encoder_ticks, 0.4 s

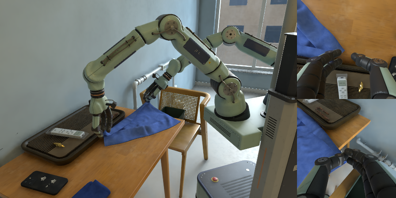R joints -48 73 9 72 16 18 30, 459 506 813, 6 71 -71, 100 -8 -1, 0, tips 0 -6 176, 15 3 176, -15 10 179. L joints 77 21 -12 83 -15 67 -139, 105 831 848, 0 0 -100, -85 53 0, 26, tips 0 25 177, 15 -23 178, -15 -24 178. Torso joints 400. Camera -782 873 1384, 87 -26 -41, -30 -95 -4
1506,2878,2148,2864,2231,2248,2385,0,0,-6,176,15,3,176,-15,10,179,2919,2285,1914,2987,1882,2810,471,26,0,25,177,15,-23,178,-15,-24,178,400

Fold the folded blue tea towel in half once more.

1506,2878,2148,2865,2231,2248,2385,0,0,8,169,15,-3,173,-15,-4,173,2919,2285,1914,2987,1882,2810,471,26,0,25,177,15,-23,178,-15,-24,178,400
